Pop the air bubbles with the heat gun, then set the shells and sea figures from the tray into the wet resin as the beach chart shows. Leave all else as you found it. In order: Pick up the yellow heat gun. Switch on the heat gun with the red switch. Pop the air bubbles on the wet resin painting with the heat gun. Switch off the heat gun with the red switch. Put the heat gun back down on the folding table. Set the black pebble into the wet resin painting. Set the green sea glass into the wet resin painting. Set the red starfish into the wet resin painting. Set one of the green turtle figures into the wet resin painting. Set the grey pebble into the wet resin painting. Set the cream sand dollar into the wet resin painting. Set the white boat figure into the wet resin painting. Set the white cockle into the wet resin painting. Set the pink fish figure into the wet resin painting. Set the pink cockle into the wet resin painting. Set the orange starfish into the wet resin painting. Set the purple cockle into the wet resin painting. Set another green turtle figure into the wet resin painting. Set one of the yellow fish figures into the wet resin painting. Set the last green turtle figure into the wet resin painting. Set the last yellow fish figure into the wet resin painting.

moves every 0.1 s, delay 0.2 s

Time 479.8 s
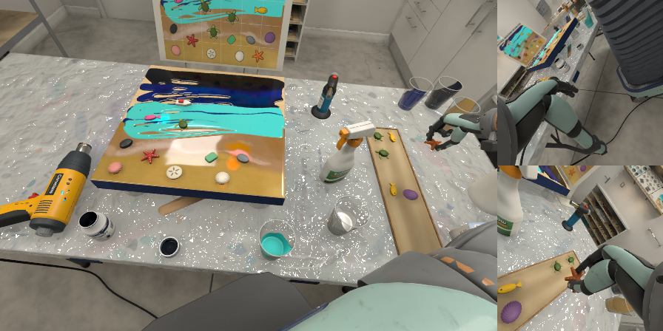C556 R625610347501600501467500594008t513526605i513556605m505537557e621587259 L359627227505600495434500425081t513516600i518405601m503405602e388574162 E475550

R478471508500492500500e505486514
R474475509500493500500
R472477509500493501500
R471477509500492501500
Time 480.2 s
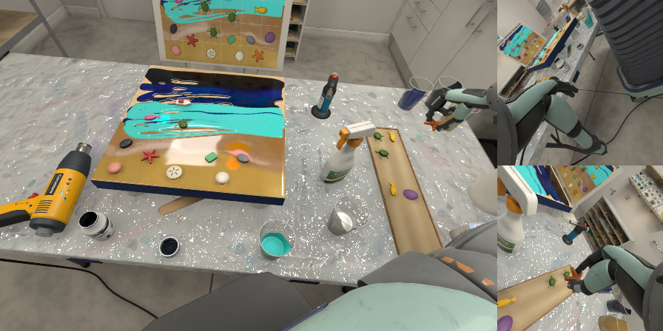C556 R615597351501600500457500590008t513526605i513556605m505537557e624580265 L359627227505600495434500425081t513516600i518405601m503405602e388574162 E475550

R471479509500491500500
R469481508500491500500
R468484506501491501500
R466488505501490501500
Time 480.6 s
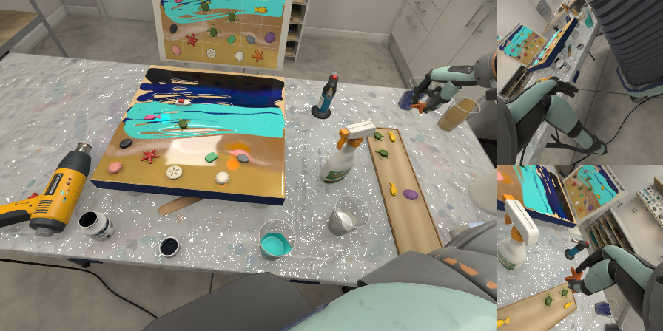C556 R604589355501600500447500585008t513526605i513556605m505537557e625574270 L359627227505600495434500425081t513516600i518405601m503405602e388574162 E475550

R464493506500490501500
R463495507500490501500
R463496506500490501500e493496520
R463496504500489501500
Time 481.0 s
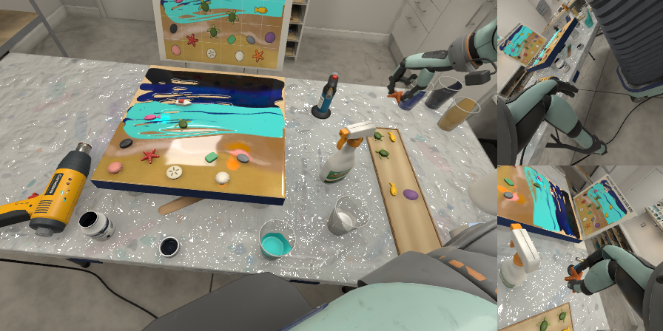C556 R586585359501600500433500574008t513526605i513556605m505537557e624568279 L359627227505600495434500425081t513516600i518405601m503405602e388574162 E475550

R463496501501489500500
R463497498501489501500
R463498494500488501500
R463500491500488501500e492502515
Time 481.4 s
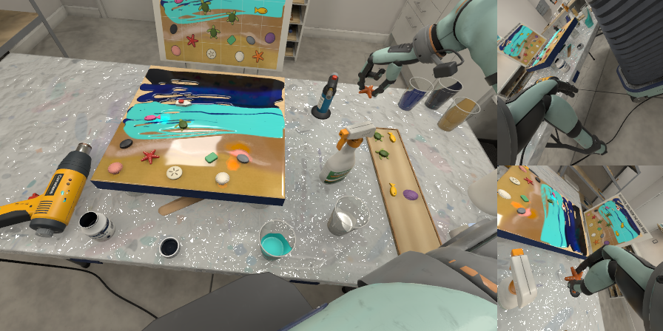C556 R571585360501600501423500564008t513526605i513556605m505537557e622567286 L359628227505600495434500425081t513516600i518405601m503405602e388574162 E475550

R465501487500488501500
R466502484500488501500
R467502481501488501500
R469504478500487501500
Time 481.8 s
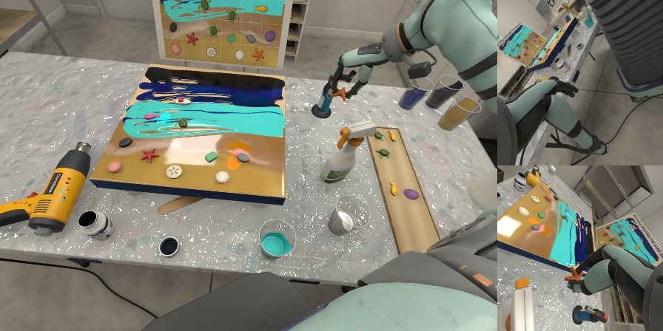C556 R555585355501600500413501549008t513526605i513556605m505537557e619565292 L359627227505600495434500425081t513516600i518405601m503405602e388573161 E475550

R471506476500486501500e492509507
R473506475500486501500
R474507474500487501500
R474509474500487501500
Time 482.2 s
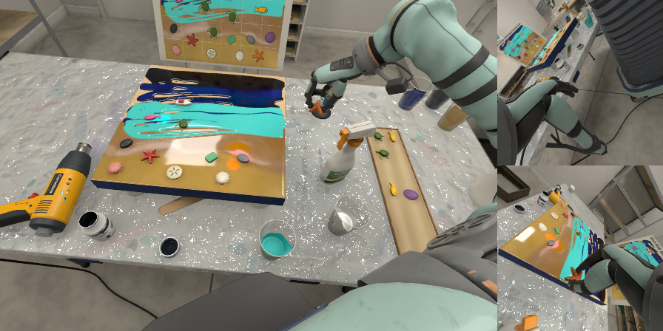C556 R540589345501600501404500528008t513526605i513556605m505537557e615568297 L359628227506600495434500425081t513516600i518405601m503405602e388574162 E475550

R473512476499486501500e488515510
R473515478499485501500
R475518481500485501500
R477521482500485501500
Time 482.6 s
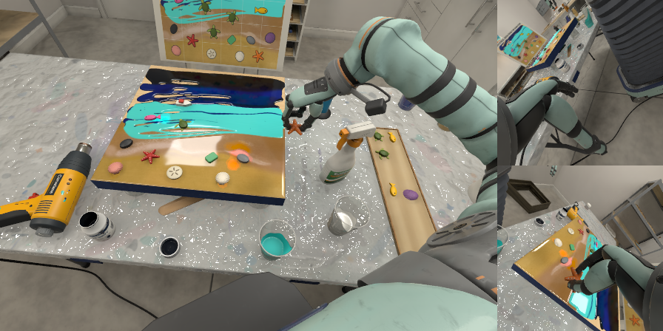C556 R528594335500600500400500507008t513526605i513555605m505537557e610573301 L359627227506600495434500425081t513516600i518405601m503405602e388574162 E475550

R479523483500485500500
R481525484500486500500e481525504
R482526486500487501500
R483525488500487501500
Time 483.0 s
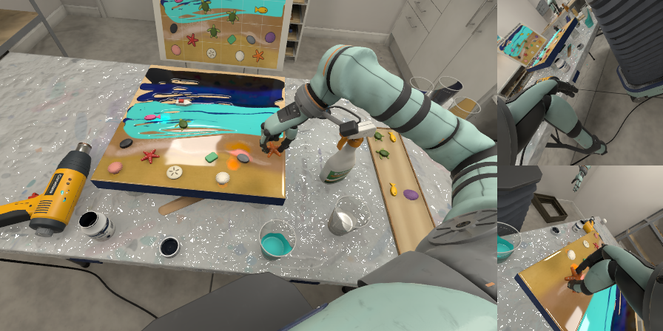C556 R519603328500600501401500487008t513526605i513555605m505537557e605580304 L359627227505600495434500425081t513516600i518405601m503405602e388574161 E475550

R487522490500489500500
R491519493500492500500
R494514495
R497510497500498500500
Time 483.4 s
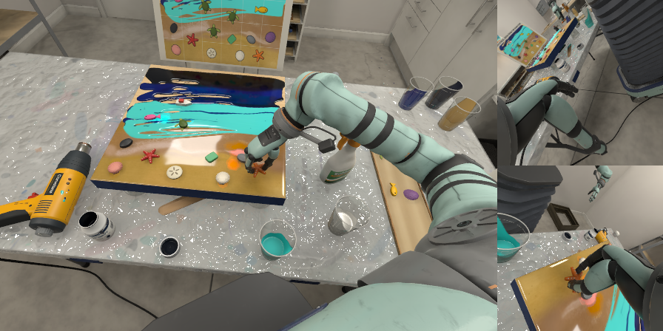C556 R512615324500600500405500469008t513526605i513555605m505537557e597589304 L359627227506600495434500425081t513516600i518405601m503405602e388573161 E475550

R499505498
hold
hold
hold
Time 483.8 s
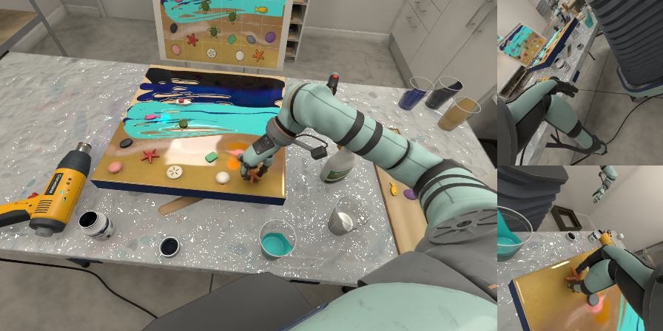C556 R510619322500600500406500466008t513526605i513555605m505537557e594592303 L359627227506600495434500425081t513516600i518405601m503405602e388573161 E475550

hold
R502499500
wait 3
R501501499
R501503499
R501503499500499501500
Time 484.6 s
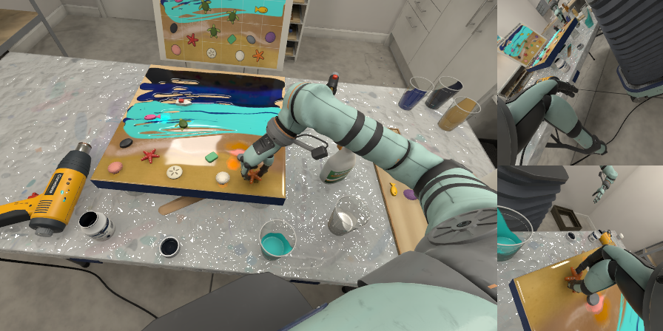C556 R510619323500600500406500466008t513526605i513555605m505537557e595593303 L359627227506600495434500425081t513516600i518405601m503405602e388574161 E475550

R500503499
R500502499e498506497
hold
R501499499
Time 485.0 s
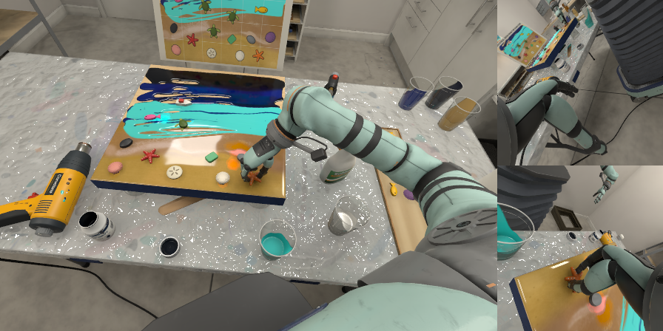C556 R510621322499600500406499465008t513526605i513555605m505537557e594594302 L359627227506600495434500425081t513516600i518405601m503405602e388574161 E475550

hold
hold
Rt501504499i500497499
Rt500501500i500499500
Rt500499500i500501500
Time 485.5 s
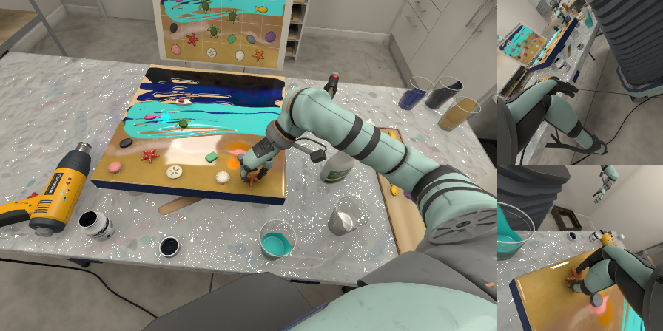C556 R510621322499600500406499465008t513526605i513555605m505537557e594595302 L359627227506600495434500425081t513516600i518405601m503405602e388573161 E475550

Rt500498500i500501500
Rt500498500i500502500
Rt500497500i500503500
Rt500493500i500506500m500500501
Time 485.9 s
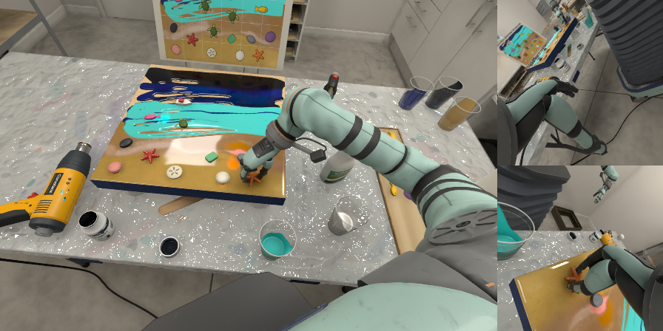C556 R510621322499600500406499465010t513524605i513557605m505537557e594594302 L359627227506600495434500425081t513516600i518405601m503405602e388573161 E475550

Rt500492500m500500503
Ri500503500m500500504
Rm500500504
Rt500499500
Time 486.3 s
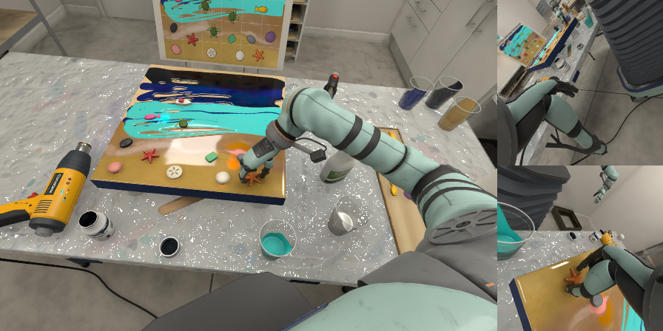C556 R510621322499600500406499465020t512517605i513563605m505536559e594594302 L359627227506600495434500425081t513516600i518405601m503405602e388573161 E475550

hold
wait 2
R503493500t501497500i500503500
R505486502
R509478505500502500500t500497500
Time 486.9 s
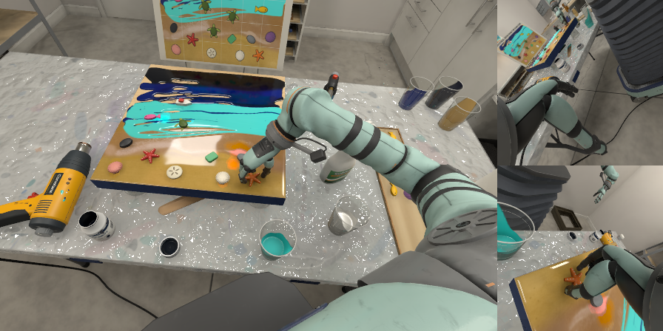C556 R510621322499600500406499465021t512516605i513563605m505536562e594594302 L359627227506600495434500425081t513516600i518405601m503405602e388573161 E475550

R514471508500505500500
R519465512500507500500
R524462515500509500500e518473502
R529463518500510500500
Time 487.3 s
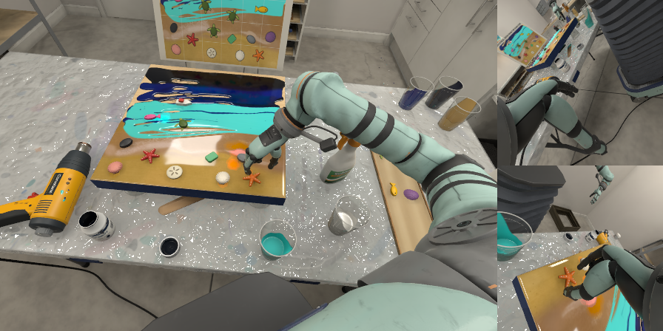C556 R515610325499600501405499470026t513513605i513566605m505536562e600584305 L359627227506600495434500425081t513516600i518405601m503405602e388573161 E475550

R531466520500511500500
R532470523500510500500
R533475526500509500500e514479494
R534482529500508499500
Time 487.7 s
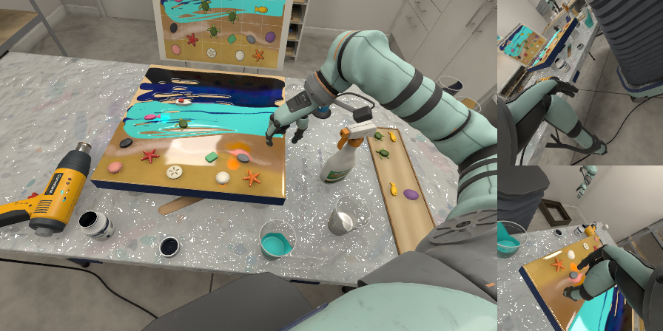C556 R525596332499600501401499484026t513512605i513566605m505536562e607575303 L359627227506600495434500425081t513516600i518405601m503405602e388573161 E475550

R535487531500507499500
R538491531500507500500e506492496
R540493530500507500500
R543493527500506499500
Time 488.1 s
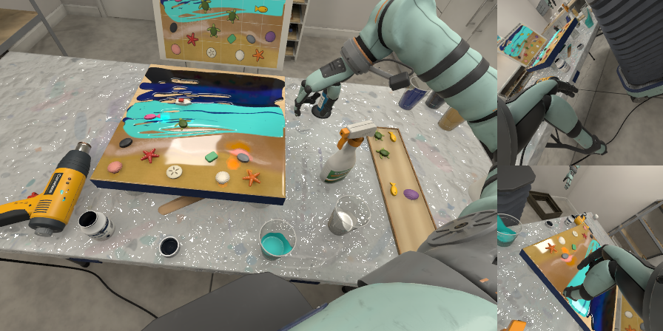C556 R542587347499600501400499497026t513512605i513566605m505536562e613566300 L359627227506600495434500425081t513516600i518405601m503405602e388573161 E475550

R545493522501506499500
R547495515501506499500
R549496510500506499500e508496489
R550499503500506499500
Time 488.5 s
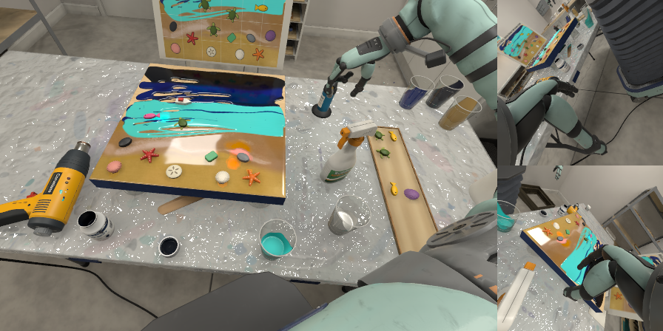C556 R559584357499600501400499506026t513512605i513566605m505536562e616563298 L359626226506600495434500425081t513516600i518405601m503405602e388573161 E475550

R550502497500505499500
R550503491500505499500
R549504487500505499500
R547508485499505498500
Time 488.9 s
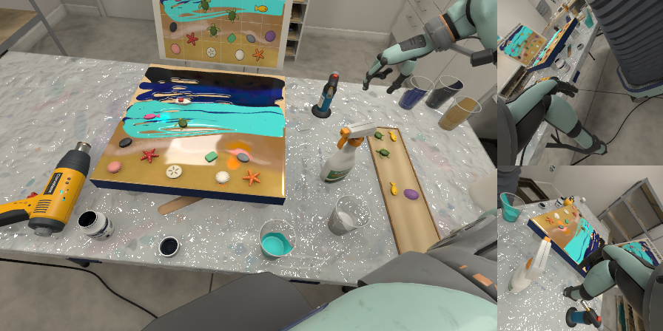C556 R583583359498600501401498515026t513512605i513566605m505536562e621562289 L359627227506600495434500425081t513516600i518405601m503405602e388573161 E475550

R544513484499505498500
R541519482499505499500
R538523479499504499500
R536526477500504499500
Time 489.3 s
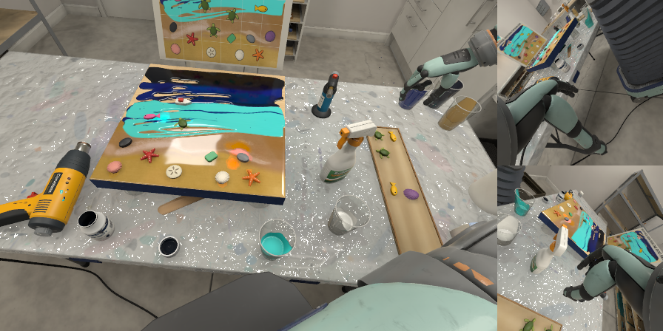C556 R601587353499600502402499522026t513512605i513566605m505536562e624564281 L359627227506600495434500425081t513516600i518405601m503405602e388573161 E475550

R534529476500505499500
R531533476499505499500
R527536478499505499500e495524481
R520539480499505499500
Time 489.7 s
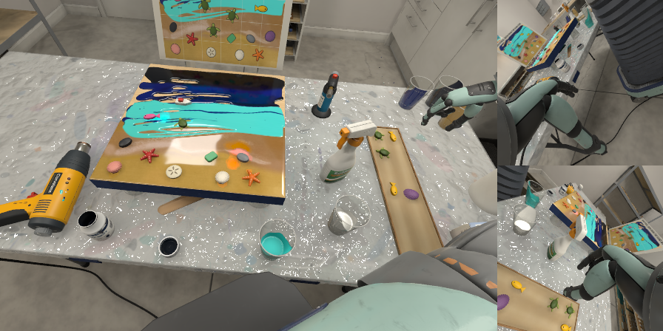C556 R618600343499600502405499530026t513512605i513566605m505536562e626573268 L359627227506600495434500425081t513516600i518405601m503405602e388573161 E475550

R512542481499504500500
R505545482500504500500
R500545485500504499500
R498539487500503499500e485527488
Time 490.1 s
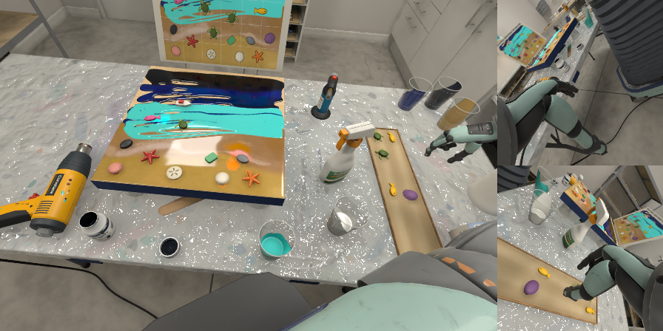C556 R625617335499600501407499536026t513512605i513566605m505536562e623583263 L359628227506600495434500425081t513516600i518405601m503405602e387574162 E475550

R498532489500503500500
R499524493
R500516496500501499500
R501508498
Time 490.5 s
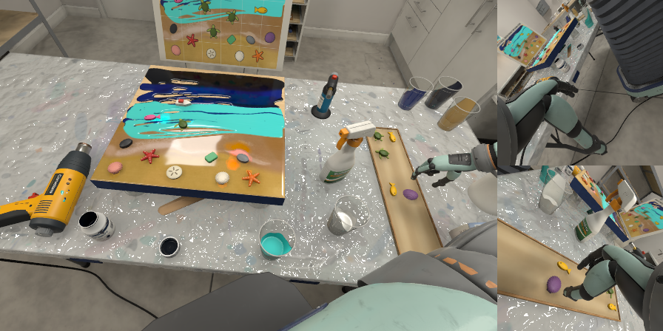C556 R625635329499600501409499541026t513512605i513566605m505536562e617594258 L359627227505600495434500425081t513516600i518405601m503405602e388574162 E475550

hold
hold
hold
hold
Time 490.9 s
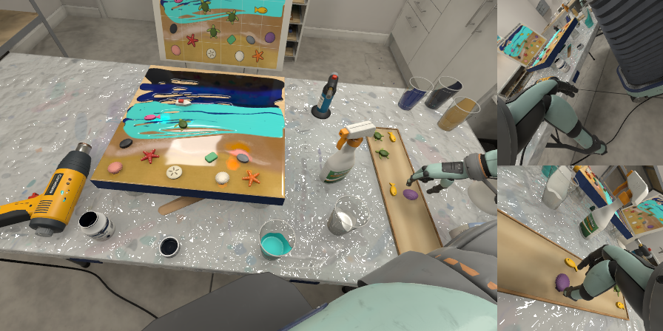C556 R625639328500600501409500542026t513512605i513566605m505536562e615596257 L359627227505600495434500425081t513516600i518405601m503405602e388574162 E475550

hold
R499498500
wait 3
R500501499t500502500i500499500
R500504499500501501500
R501506499500502501500
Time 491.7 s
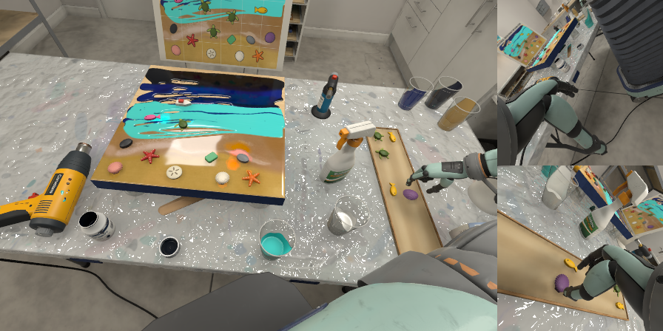C556 R625639328500600501409500542026t513512605i513566605m505536562e615596257 L359627227505600495434500425081t513516600i518405601m503405602e388574162 E475550

R501507499
R501507499499501500500
R501507499499502500500
R501506499
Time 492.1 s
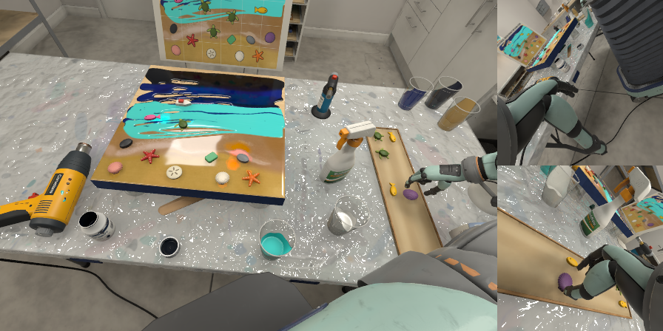C556 R625642328499600501410499543024t513514605i513565605m505536562e614598257 L359627227505600495434500425081t513516600i518405601m503405602e388574162 E475550

R501504499500501500500
hold
hold
hold
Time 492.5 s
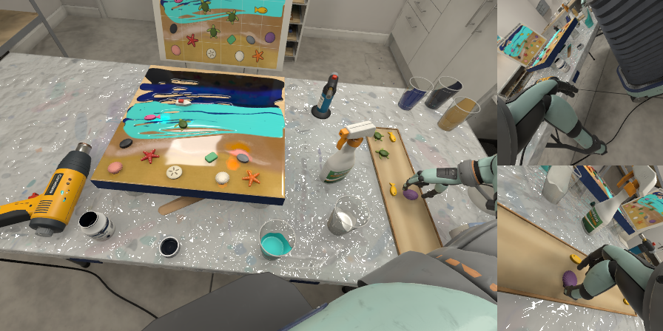C556 R626645328499600500411499545024t513514605i513565605m505536562e613599257 L359627227505600495434500425081t513516600i518405601m503405602e388574162 E475550

R500500500
R499501500
R499502500
R500503500
R500503500
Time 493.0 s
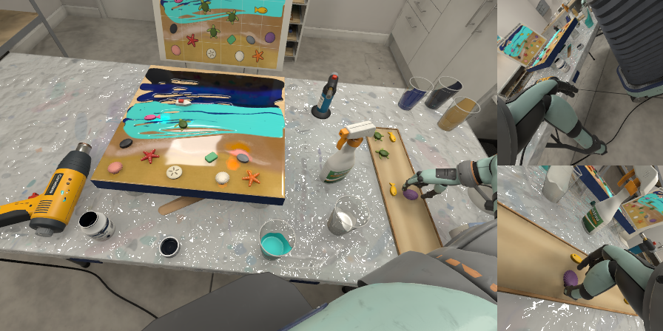C556 R625646328499600500411499545024t513514605i513565605m505536562e613599258 L359627227505600495434500425081t513516600i518405601m503405602e388574162 E475550

R500503500
R500502500
R500501499
R500500499501500499500
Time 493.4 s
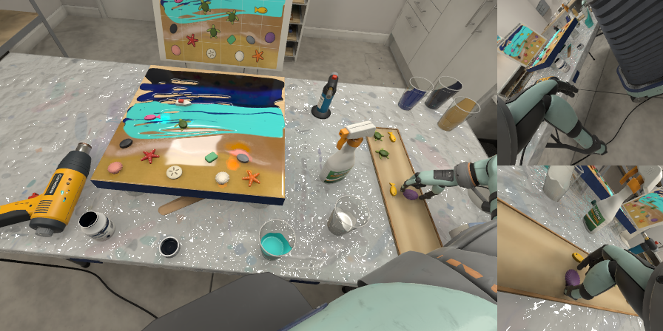C556 R625648328499600500411499545024t513514605i513565605m505536562e612600258 L359627227505600495434500425081t513516600i518405601m503405602e388574162 E475550

hold
R500499500
hold
Rt500503500i500497500
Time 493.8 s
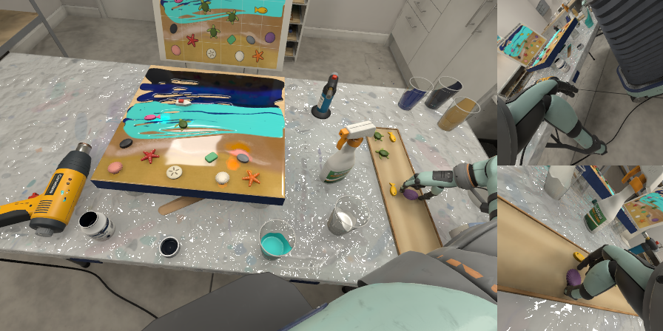C556 R625648328500600501411500545024t513514605i513565605m505536562e612600258 L359627227505600495434500425081t513516600i518405601m503405602e388574162 E475550

Rt500505500i500495500
R501499500t500506500i500495500
Rt500506500i500495500
Rt500502499i500498499
Rt500503499i500496499m500500499
Rt500505499i500495499m500500498
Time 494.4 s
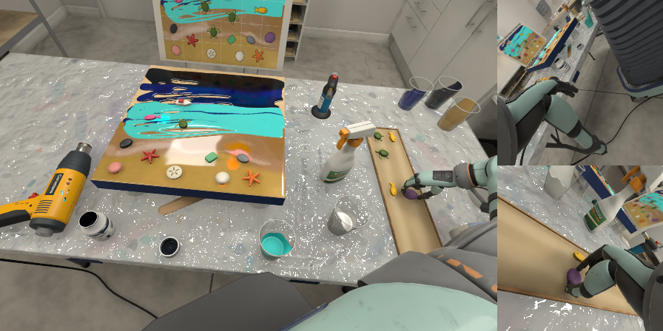C556 R626648328500600501411500545018t513518605i513561606m505536562e612600258 L359627227506600495434500425081t513516600i518405601m503405602e388574162 E475550

hold
Rm500500498
hold
R500499501498500497500
R499498501497501494500e499501501
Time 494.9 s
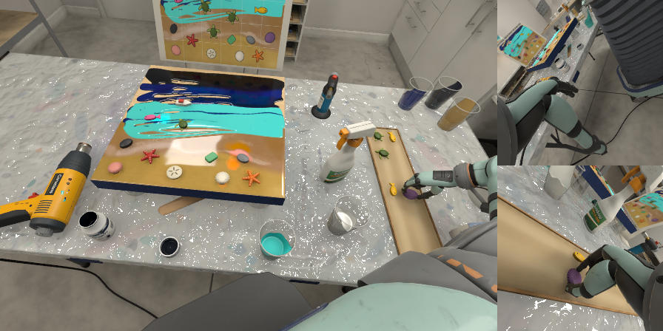C556 R625648328500600501411500545017t513519605i513560605m505536559e612600258 L359627227506600495434500425081t513516600i518405601m503405602e388574162 E475550

R498497501495501491500
R498497501494500488500
R498498501494500488500
R497498501495500489500
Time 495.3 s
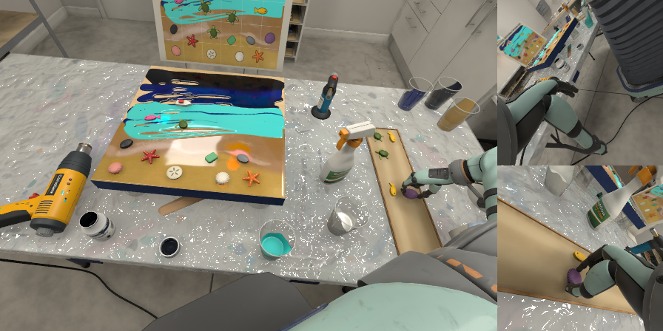C556 R625648328511599495412512545016t513519605i512560605m505536559e612600258 L359628227505600495434500425081t513516600i518405601m503405602e388574162 E475550

R498498501496500491500
R499498500497500494500
R500499500
hold
